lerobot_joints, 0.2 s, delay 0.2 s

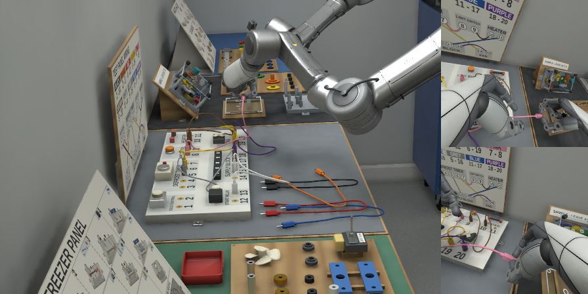R joints 44 75 -68 108 45 -29 76, 658 -336 99, 3 40 -92, 100 -6 1, 0, tips 18 42 123, 19 63 124, 7 48 70, -11 46 62. L joints 54 11 -49 89 45 -63 98, 659 -201 181, -26 -79 -55, -91 0 42, 11, tips 15 -31 134, 16 -70 136, 7 -47 80, -11 -44 71. Torso joints 802. Base. Camera 665 1831 734, 3 -94 -34, -100 -2 -5
{"right_j1.pos": 43.8, "right_j2.pos": 75.0, "right_j3.pos": -68.0, "right_j4.pos": 107.7, "right_j5.pos": 45.3, "right_j6.pos": -29.2, "right_j7.pos": 76.4, "right_grip.pos": 0, "right_thumb_x.pos": 18.2, "right_thumb_y.pos": 42.0, "right_thumb_z.pos": 122.6, "right_index_x.pos": 18.7, "right_index_y.pos": 63.3, "right_index_z.pos": 123.5, "right_middle_x.pos": 6.8, "right_middle_y.pos": 47.9, "right_middle_z.pos": 69.9, "right_ring_x.pos": -10.8, "right_ring_y.pos": 45.8, "right_ring_z.pos": 62.5, "left_j1.pos": 54.2, "left_j2.pos": 11.2, "left_j3.pos": -48.5, "left_j4.pos": 89.0, "left_j5.pos": 45.1, "left_j6.pos": -63.2, "left_j7.pos": 97.7, "left_grip.pos": 11, "left_thumb_x.pos": 15.4, "left_thumb_y.pos": -31.2, "left_thumb_z.pos": 134.0, "left_index_x.pos": 16.5, "left_index_y.pos": -70.0, "left_index_z.pos": 135.6, "left_middle_x.pos": 6.7, "left_middle_y.pos": -47.2, "left_middle_z.pos": 80.3, "left_ring_x.pos": -10.6, "left_ring_y.pos": -43.6, "left_ring_z.pos": 71.3, "t1.pos": 802.5, "forward.pos": 0.0, "left.pos": 0.0, "turn_left.pos": 0.0}

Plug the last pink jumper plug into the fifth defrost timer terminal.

{"right_j1.pos": 27.7, "right_j2.pos": 70.7, "right_j3.pos": -49.8, "right_j4.pos": 113.9, "right_j5.pos": 32.0, "right_j6.pos": -26.2, "right_j7.pos": 99.7, "right_grip.pos": 0, "right_thumb_x.pos": 19.2, "right_thumb_y.pos": 55.7, "right_thumb_z.pos": 116.7, "right_index_x.pos": 20.8, "right_index_y.pos": 50.7, "right_index_z.pos": 117.7, "right_middle_x.pos": 6.8, "right_middle_y.pos": 47.7, "right_middle_z.pos": 69.9, "right_ring_x.pos": -10.9, "right_ring_y.pos": 45.4, "right_ring_z.pos": 62.0, "left_j1.pos": 54.2, "left_j2.pos": 11.2, "left_j3.pos": -48.5, "left_j4.pos": 89.0, "left_j5.pos": 45.2, "left_j6.pos": -63.1, "left_j7.pos": 97.6, "left_grip.pos": 11, "left_thumb_x.pos": 15.6, "left_thumb_y.pos": -31.2, "left_thumb_z.pos": 134.0, "left_index_x.pos": 16.5, "left_index_y.pos": -69.4, "left_index_z.pos": 134.9, "left_middle_x.pos": 6.5, "left_middle_y.pos": -47.3, "left_middle_z.pos": 80.5, "left_ring_x.pos": -10.6, "left_ring_y.pos": -43.5, "left_ring_z.pos": 70.9, "t1.pos": 802.6, "forward.pos": 0.0, "left.pos": 0.0, "turn_left.pos": 0.0}
